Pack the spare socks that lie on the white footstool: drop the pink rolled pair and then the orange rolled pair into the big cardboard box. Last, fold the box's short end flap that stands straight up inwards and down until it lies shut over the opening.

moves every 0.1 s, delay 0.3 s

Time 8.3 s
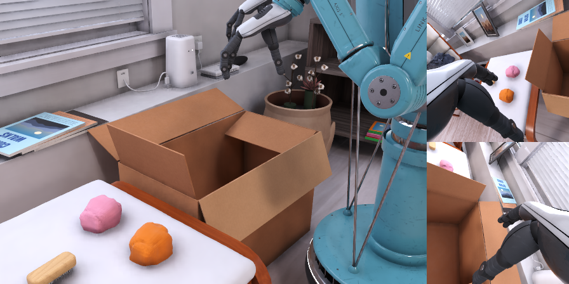C524 R530560577500600500401500487096t515488623i521606624m504606625e622509603 L522558476500600500599500513096t515512623i521394624m504394625e581556434

hold
L493502499500501501500e493499493
L481504497500502502500e481496482
L468508495500504503500e473493474
L457511493500506504500e476492475
L451512492501506505500e482493481
L448512491501507506500
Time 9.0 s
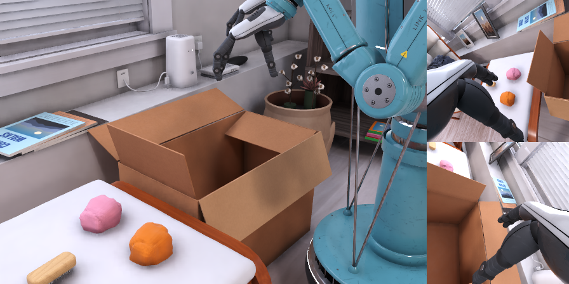C524 R530560577500600500401500487096t515488623i521606624m504606625e622509603 L517559475498600500599502511096t515512623i521394624m504394625e577556431

L447512491501507506500
L447512491501507506500
L448513491501507506500
L448513491501507507500
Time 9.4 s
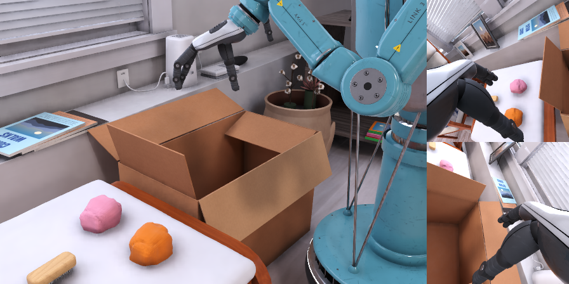C524 R530560577500600500401500487096t515488623i521606624m504606625e622509603 L498564472492600500600508503096t515512623i521394624m504394625e568552422

L447513492501507507500
L447513492501507506500e476482497
L448512492501506506500e475479500
L450512491500506506500
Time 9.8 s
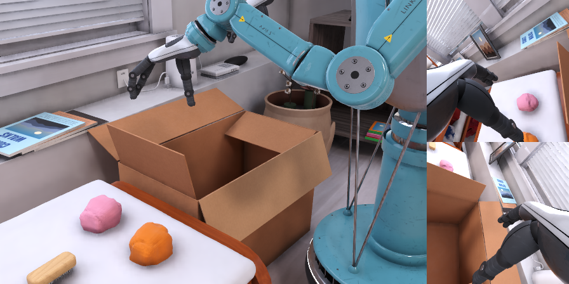C524 R530560577500600500401500487096t515488623i521606624m504606625e622509603 L472570468483599502598517491096t515512623i521394624m504394625e560547419

L458510493500506506500
L469508496501505505500
L481505498e488486503
Le494492500
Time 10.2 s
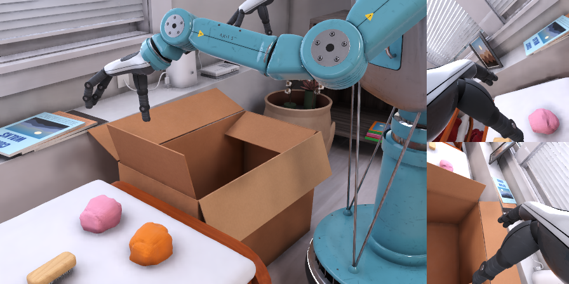C524 R530560577500600500401500487096t515488623i521606624m504606625e623509603 L452575465477597504596523483096t515512623i521394624m504394625e548538420

hold
L500500500
hold
hold
